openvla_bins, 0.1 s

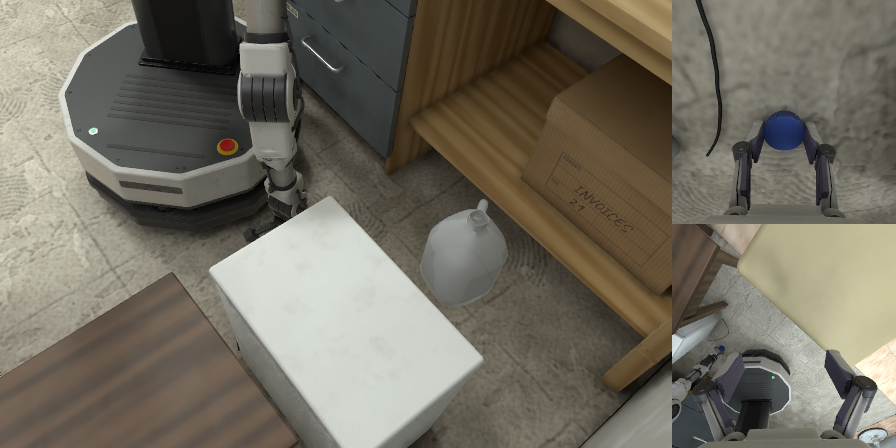R -685 -65 687, -3 55 83, -99 -12 4, 96. L -110 65 1482, -3 55 83, -32 -79 51, 48. Camera 1290, 3 -55 -83

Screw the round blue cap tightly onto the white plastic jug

128 128 128 128 128 128 255 129 121 119 129 126 129 102
